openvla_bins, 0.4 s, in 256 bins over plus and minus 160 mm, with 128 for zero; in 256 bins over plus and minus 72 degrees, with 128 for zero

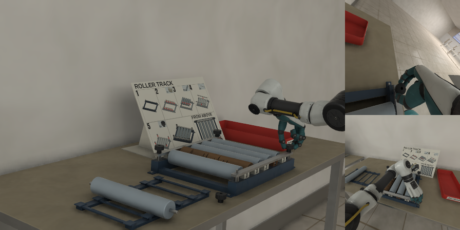R 414 107 1848, -5 98 20, 95 -1 30, 23, tips 15 27 124, 23 66 125, 5 65 125, -10 40 63, -21 39 57. Base. Camera 532, 5 -98 -19

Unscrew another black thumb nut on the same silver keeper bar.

128 128 128 129 111 125 21 128 132 125 128 125 127 128 126 127 128 128 124 128 129 126 128 128 128
